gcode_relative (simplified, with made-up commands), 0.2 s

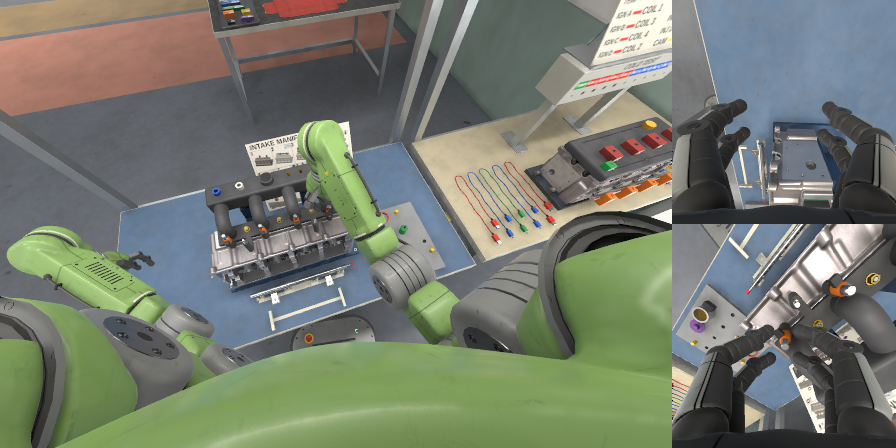R 461 -32 317, 1 0 -100, 56 83 0, 20, tips 18 -18 147, 18 18 146, -18 18 147, -18 -18 147. L 335 518 237, 0 -1 -100, 98 18 0, 84, tips 18 50 146, 18 -50 147, -18 -50 147, -18 50 147. Base. Camera 95 -7 924, 45 -7 -89, -14 -99 0

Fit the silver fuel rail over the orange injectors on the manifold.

T1 G91 G1 X0.3 Y0.0 Z5.1 A0.0 B0.0 C0.0 S19.6
T2 G91 G1 X0.0 Y0.0 Z0.0 A0.0 B0.0 C0.0 S84.3
